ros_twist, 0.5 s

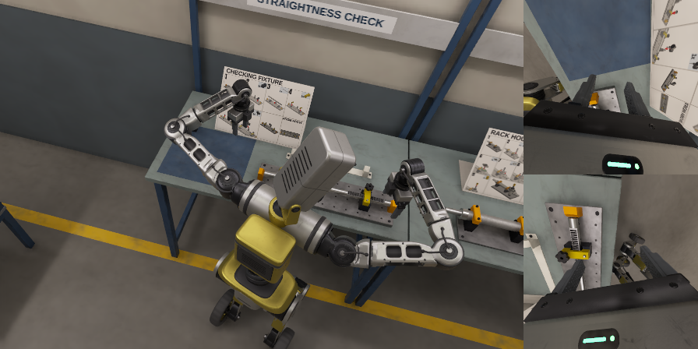R 370 -282 200, 0 0 -100, -80 -60 0, 100. L 351 387 193, 0 0 -100, 99 -12 0, 52. Base. Camera -601 -230 1348, 55 28 -79, 54 -84 8

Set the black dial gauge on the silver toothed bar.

right_twist: {linear: {x: 0.000, y: 0.000, z: 0.000}, angular: {x: 0.00, y: 0.00, z: 0.00}}
right_gripper: {position: 0.100}
left_twist: {linear: {x: 0.010, y: 0.093, z: 0.000}, angular: {x: 0.00, y: 0.01, z: 0.69}}
left_gripper: {position: 0.052}
cmd_vel: {linear: {x: 0.000, y: 0.000}, angular: {z: 0.000}}
